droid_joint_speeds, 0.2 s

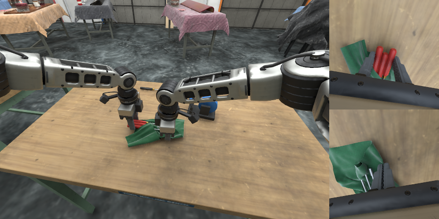R joints 91 7 -113 80 95 -67 -15, 451 6 871, 1 0 -100, -100 5 -1, 2. L joints 95 27 -117 80 99 -66 -44, 507 149 882, 0 0 -100, 100 -8 0, 41. Torso joints 438. Base. Camera 123 4 1316, 73 3 -68, 5 -100 0

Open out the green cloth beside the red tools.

[0.05, 0.04, 0.02, 0.09, 0.01, -0.03, 0.04, 1.00, 0.00, 0.00, 0.00, 0.00, 0.00, 0.00, 0.00, 0.69, 0.000, 0.000, 0.000, 0.00]
